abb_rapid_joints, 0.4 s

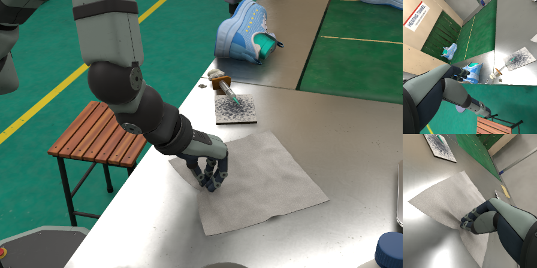R joints 139 16 -53 133 -49 20 -45, 371 -402 22, 1 0 -100, 100 -8 1, 0, tips 12 32 105, 18 41 105, 3 40 106, -10 38 103. L joints 159 -5 60 105 51 -23 19, 434 -49 235, 0 0 -100, -100 0 0, 81, tips 13 10 103, 18 -89 104, 3 -89 105, -11 -90 102. Torso joints 630. Camera 130 -946 543, 32 75 -58, 90 -43 -5
T_ROB_R: MoveAbsJ [139.2,16.2,-52.7,133.4,-49.4,19.9,-45.4], vmax, fine, tool0;
T_ROB_R: g_MoveTo 0.0;
T_ROB_R: Set_thumb [12.3,32.2,105.0];
T_ROB_R: Set_index [18.5,41.1,105.2];
T_ROB_R: Set_middle [3.2,39.7,106.0];
T_ROB_R: Set_ring [-10.4,38.2,102.5];
T_ROB_L: MoveAbsJ [159.5,-4.7,60.2,105.1,50.7,-23.4,19.4], vmax, fine, tool0;
T_ROB_L: g_MoveTo 80.6;
T_ROB_L: Set_thumb [12.6,10.3,103.3];
T_ROB_L: Set_index [17.8,-89.0,104.3];
T_ROB_L: Set_middle [3.4,-89.5,105.3];
T_ROB_L: Set_ring [-10.6,-90.1,102.1];
Set_torso [629.9];

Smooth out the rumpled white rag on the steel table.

T_ROB_R: MoveAbsJ [140.0,11.2,-52.8,131.3,-46.7,14.5,-38.5], vmax, fine, tool0;
T_ROB_R: Set_thumb [13.2,45.3,100.6];
T_ROB_R: Set_index [17.0,33.0,102.4];
T_ROB_R: Set_middle [3.9,36.0,104.2];
T_ROB_R: Set_ring [-10.4,38.1,102.5];
